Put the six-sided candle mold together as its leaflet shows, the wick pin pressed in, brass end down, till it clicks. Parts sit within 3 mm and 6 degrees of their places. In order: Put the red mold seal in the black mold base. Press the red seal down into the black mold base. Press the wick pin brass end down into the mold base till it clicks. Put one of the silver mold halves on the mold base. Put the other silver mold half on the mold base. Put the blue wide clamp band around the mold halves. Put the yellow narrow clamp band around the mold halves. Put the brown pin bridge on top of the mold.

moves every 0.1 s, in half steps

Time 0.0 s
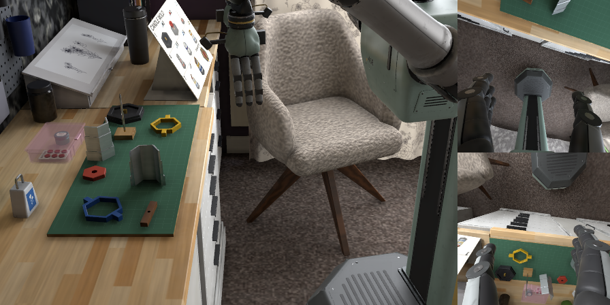C529 R501642654500600500516500401126t500425645i523574647m500574647r477574647e546566712 L503634576500600500483500599126t500576645i523426647m500426647r477426647e550559519

R502498498 L502498498
E490498
E464494
E432488
E406483
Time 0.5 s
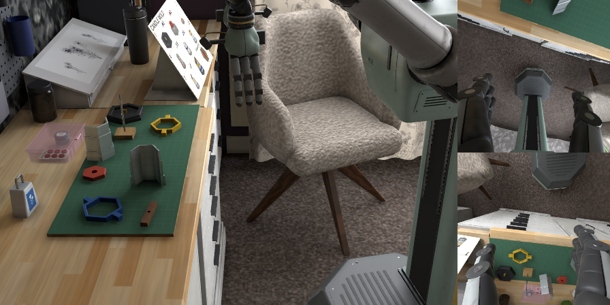C529 R501642654500600500516500401126t500425645i523574647m500574647r477574647e546566712 L503634576500600500483500599126t500576645i523426647m500426647r477426647e550559519

E399482
E413484
E444490
hold
hold
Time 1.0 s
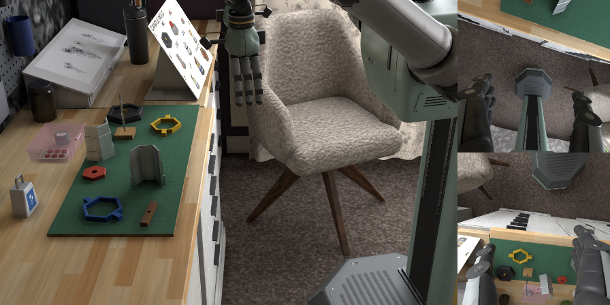C529 R501642654500600500516500401126t500425645i523574647m500574647r477574647e546566712 L503634576500600500483500599126t500576645i523426647m500426647r477426647e550559519

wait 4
L503500498
hold
R503500498e494494499 Le494496499
Re491488501 L502500499e491492496
Re489486502 Le488488493
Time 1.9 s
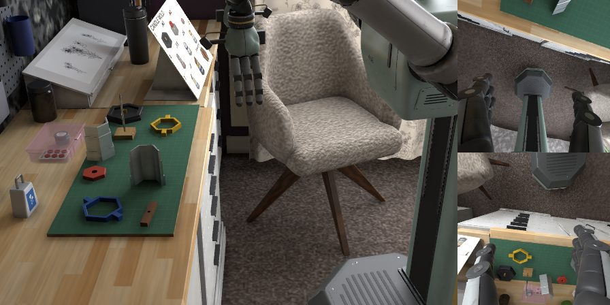C529 R501642654500600500516500401126t500425645i523574647m500574647r477574647e545564712 L503634576500600500483500599126t500576645i523426647m500426647r477426647e549558518

Re489484502 Le488488493
R502500499e488480503 Le486484493
Re488478503 L503500498e486482493
Re487478501 Le486482493
Re487478501 Le487482494
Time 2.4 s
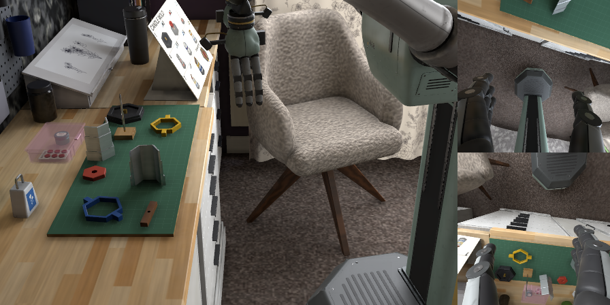C529 R501643654500600500516500401126t500425645i523574647m500574647r477574647e542559713 L503634576500600500483500599126t500576645i523426647m500426647r477426647e546553516

Re488478500 L503498498e488484496
Re488480500 Le488484496
R504496500e490482499 Le489488498
Re492484498 Le492490498
Re492490498 L503498498e494492499
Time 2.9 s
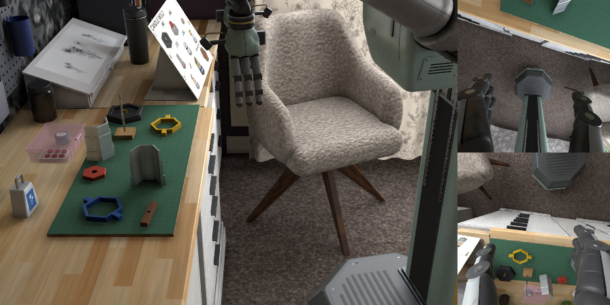C529 R501642654500600500516500401126t500425645i523574647m500574647r477574647e540553714 L503634576500600500483500599126t500576645i523426647m500426647r477426647e543549515

hold
hold
hold
hold
hold
R496502517500504504500 L510500486e509492492
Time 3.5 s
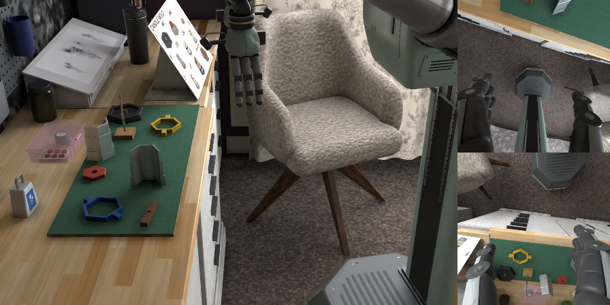C529 R501642654500600500516500401126t500425645i523574647m500574647r477574647e540553714 L503634576500600500483500599126t500576645i523426647m500426647r477426647e543548515

R490510537501508509500 L517504470e520482480
R486518559500512514500 L524508456e530474469
R480524577501516516500 L531512445e532482458
R478526588500518519500 L536516437e529498446
R476526589501518521500 L535516435e529508441
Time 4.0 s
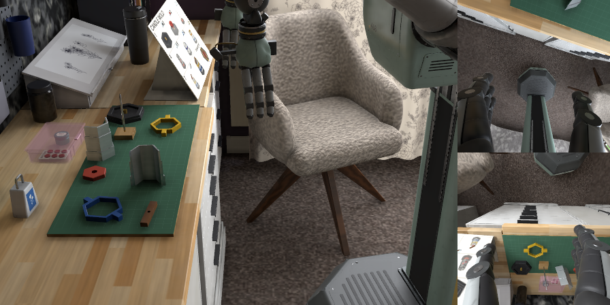C529 R495648671488599500504501400126t500425645i523574647m500574647r477574647e549563727 L509637564500600500483500599126t500576645i523426647m500426647r477426647e551544505

R475528587501518521500 L535516435
R474528590501518521500 L536518434
R477524593502518518500 L537516436
R476520596502516515500 L539516435
R479516597502514515500e546574528 L536516434
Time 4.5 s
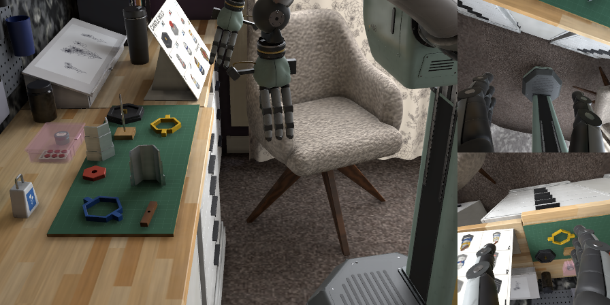C529 R488655697472596504488500401126t500425645i523574647m500574647r477574647e564581739 L519642547500600500483500599126t500576645i523426647m500426647r477426647e561548489

R481514597501514513500 L535516432
R485512600502512511500 L535516432e545516452
R484508598504510510500 L536516434e549514454
R486506597503510508500 L537516436
R487502599502508506500e526514507 L537516436
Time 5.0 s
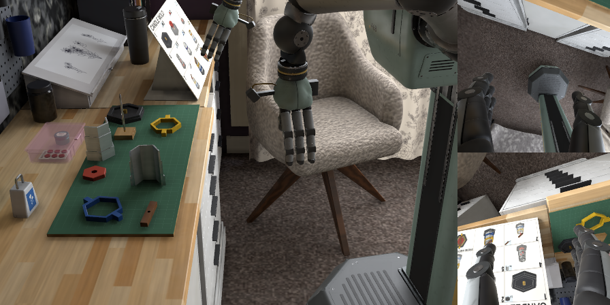C529 R482659724464593508477499403126t500425645i523574647m500574647r477574647e576595743 L528647529500600500483500599126t500576645i523426647m500426647r477426647e574553475

R488502600503508505500e520506506 L536516434
R488502600503508505500 L533516434
R489502595503506505500 L535516435
R488498589502506506500 L533516441
R491500579502506503500 L529514448
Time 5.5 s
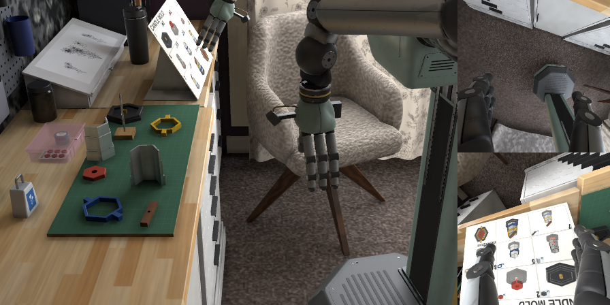C529 R479660751461591511471499404126t500425645i523574647m500574647r477574647e579597744 L537652512500600501483499599126t500576645i523426647m500426647r477426647e590563463

R494500565502504503500 L525510458
R495500548502504503500 L519508467
R498500534 L515506476
R499498517 L510502486
R500498504
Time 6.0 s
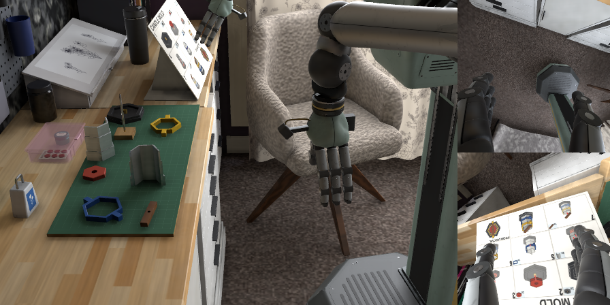C529 R477661763460591513468500405126t500425645i523574647m500574647r477574647e578596744 L541654504500600500483500599126t500576645i523426647m500426647r477426647e597569460

hold
hold
hold
hold
R502496496 L503498498
R504494495 L502498496
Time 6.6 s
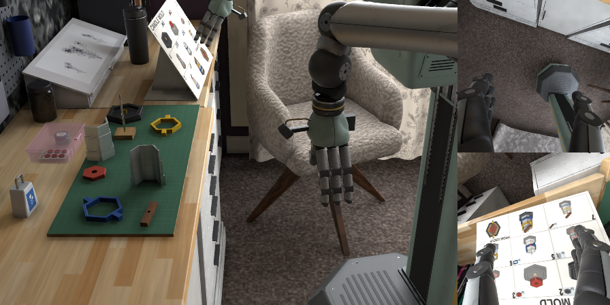C529 R477661763460591513468500405126t500425645i523574647m500574647r477574647e578596744 L541654504500600500483500599126t500576645i523426647m500426647r477426647e597569460

hold
hold
hold
R504496481500498500500
R509494459499496498500
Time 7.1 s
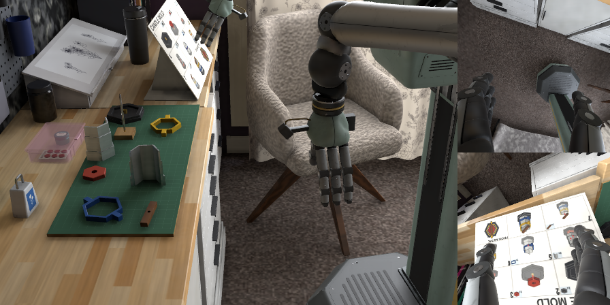C529 R477660761460591513469500405126t500425645i523574647m500574647r477574647e579596744 L541653504500600500483500599126t500576645i523426647m500426647r477426647e597569460

R512492438500494496500
R514492422500492496500
R514494410500490496500 L503500498
R515494405498490494500
R516492402498490494500
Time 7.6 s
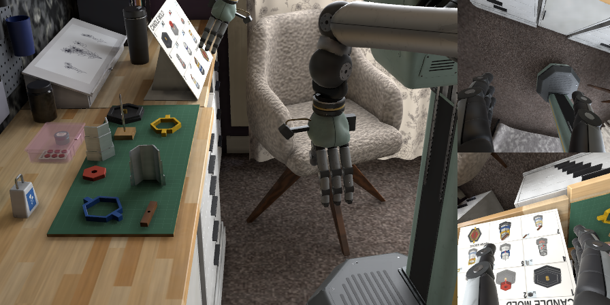C529 R481659738463592509477501403126t500425645i523574647m500574647r477574647e579596744 L542654504500600500483500599126t500576645i523426647m500426647r477426647e598569460

R517492404498488494500
R515492405498488494500
R515494408497488492500
R515494405496488490500
R515492405498488489500
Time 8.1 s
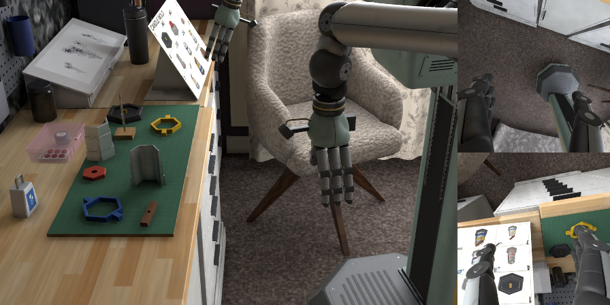C529 R485658711469595504488501401126t500425645i523574647m500574647r477574647e572592743 L541654504500600500483500599126t500576645i523426647m500426647r477426647e598569460

R516490407499486487500e446464482 Le498498501
R515490405498484485500e440456477
R512488404499484484500e429452467
R514492403501482480500e425446460
R513490406500482478500e422438448
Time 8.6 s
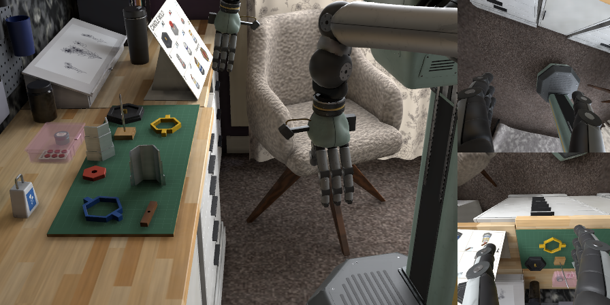C529 R488656688482598501502502400126t500425645i523574647m500574647r477574647e555580735 L542654504500600500483500599126t500576645i523426647m500426647r477426647e598569460

R513488416499484479500e434432445
R510488427498486482500e444442446
R507490441499486484500
R507494455500490488500
R505496466499494491500e473478470
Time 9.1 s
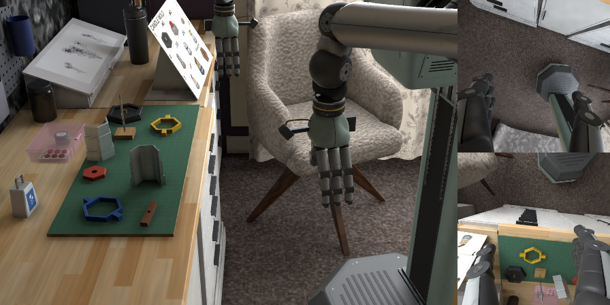C529 R491654668498600500515501401126t500425645i523574647m500574647r477574647e540567722 L541654503500600500483500599126t500576645i523426647m500426647r477426647e598569460

R504498483
hold
hold
hold
hold
hold
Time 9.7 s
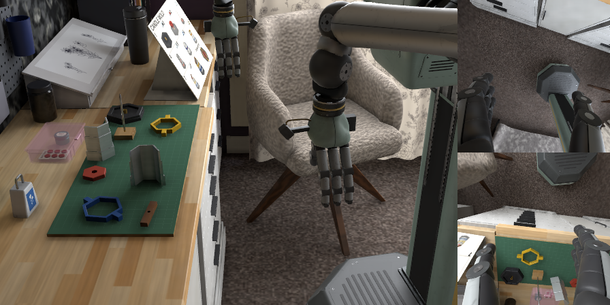C529 R491654667500600500516500401126t500425645i523574647m500574647r477574647e539565720 L542654503500600500483500599126t500576645i523426647m500426647r477426647e598569460

R499500503
hold
hold
hold
B502500500
B509501500
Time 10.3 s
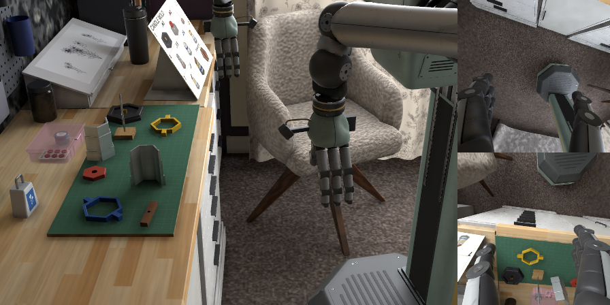C529 R491654667499600500516500401126t500425645i523574647m500574647r477574647e539565720 L541653503500600500483500599126t500576645i523426647m500426647r477426647e598569459

B520503500
B530505500
B539506500
B546507500
B551508500
